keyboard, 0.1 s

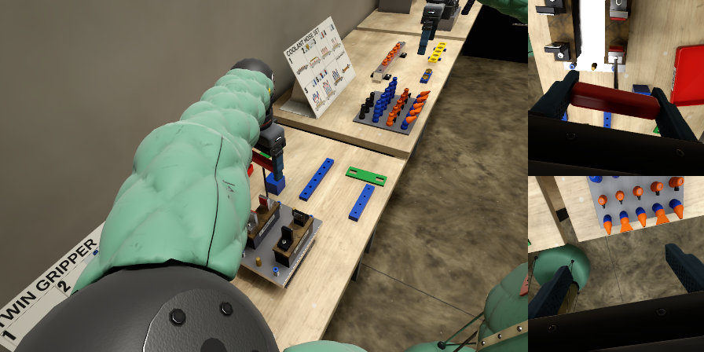R 474 420 979, 0 100 0, 54 0 84, 110. L -52 469 514, 0 100 0, -73 -1 69, 83. Base. Camera 738, -7 70 72, 99 11 0

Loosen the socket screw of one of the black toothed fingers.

L> r5 e8 x23
